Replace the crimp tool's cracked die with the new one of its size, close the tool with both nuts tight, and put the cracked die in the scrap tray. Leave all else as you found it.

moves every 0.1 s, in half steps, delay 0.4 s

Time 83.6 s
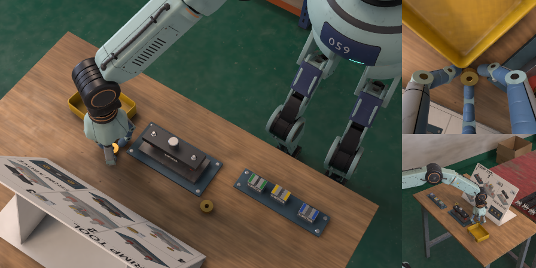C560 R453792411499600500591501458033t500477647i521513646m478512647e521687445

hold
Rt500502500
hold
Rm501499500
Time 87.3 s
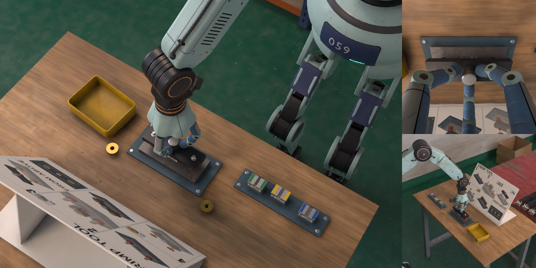C560 R488777406500600500544500410023t500479647i516509647m484509647e539654441

Rt500513492i482490488m519489488
Rt500513493m519489489
Ri483490490m517490490
R498498499m518490490
R498496499i482490490
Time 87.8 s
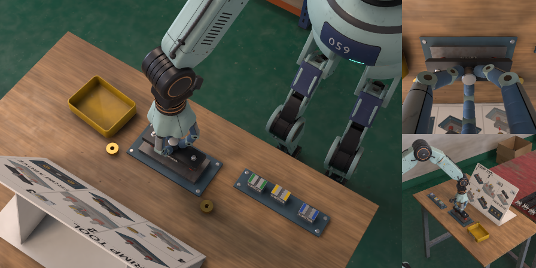C560 R488777406500600500544500410018t500483647i515508647m485509647e539654441

R498492499t500513494
R500488500t500514493i481490488m519489488
R500482500t500516492i479489486m521488486
R500476500t500517491i477487485m523486485
R500470500
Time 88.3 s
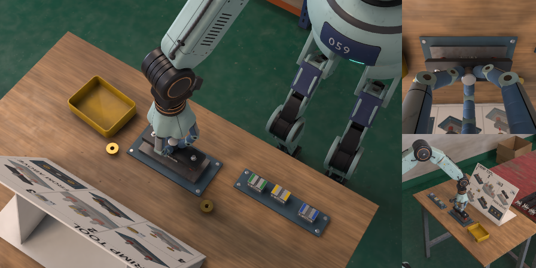C560 R488777405500600500544500410016t500483646i514508647m486508647e539654441

R501462498i477488485
R501462498m523487485
R500466500
R500478500
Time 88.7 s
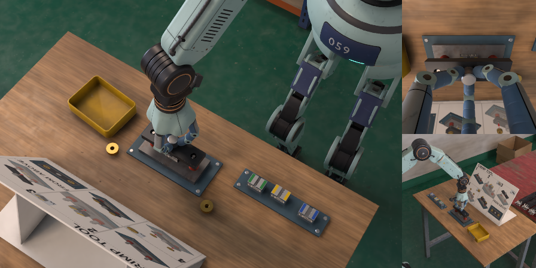C560 R488774405500600500544500410016t500483646i514507647m486508647e540652441

hold
hold
R512496522
R528496546
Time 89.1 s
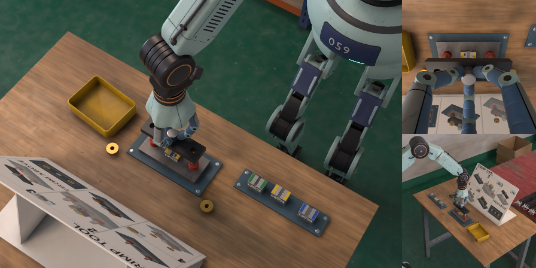C560 R488767405500600500544500410016t500483646i513507647m486508647e542648443

R542498566
R549508577
R545534568
R536560553
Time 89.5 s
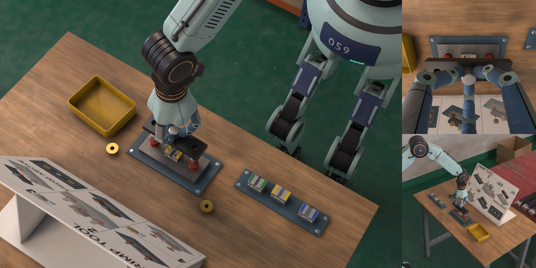C560 R489767408500600500544500410016t500483646i513508647m486508647e543647444

R520564529
R508554510
R503540502
R502532501t500513493i482491489m518489489
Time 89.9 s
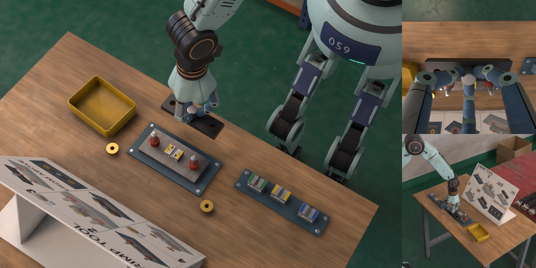C560 R499773423500600499544500410016t500483646i513508647m487508647e546641449

R502518501t500505498i494497497m506496497
Rt500499500i501500500m499501500
Rt500497500i503502500m497502500
R500500500t500495500i504503500m496502500
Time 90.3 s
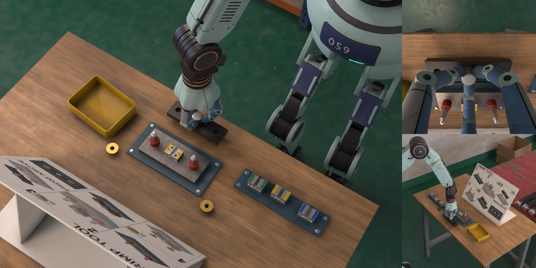C560 R500785425500600500544500410016t500483646i513508647m487508647e541647447

Rt500490500i510506500m490505500
Rt500492500i508505500m492504500
Rt500496500i505503500m495503500
hold
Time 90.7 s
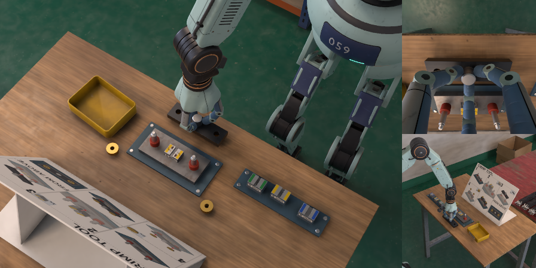C560 R500786425500600500544500410021t500481647i516509647m484509647e540648446

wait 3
R500474500502504501500
R498448496502516501500t500497500i502501500m498501500
R485438474499552502500
R470446449500590500500t500496500i504502500m496502500
